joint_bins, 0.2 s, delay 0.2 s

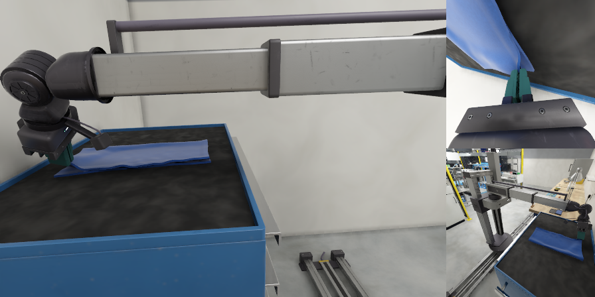R joints 3 232 231 -29 -75 6, 954 -130 1002, 23 -48 -84, 15 88 -46, 2. Torso joints 686. Base. Camera 651 382 1156, -5 -96 -29, -100 6 -4

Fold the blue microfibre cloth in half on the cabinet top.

128 128 128 129 128 128 88 127 128 128 128
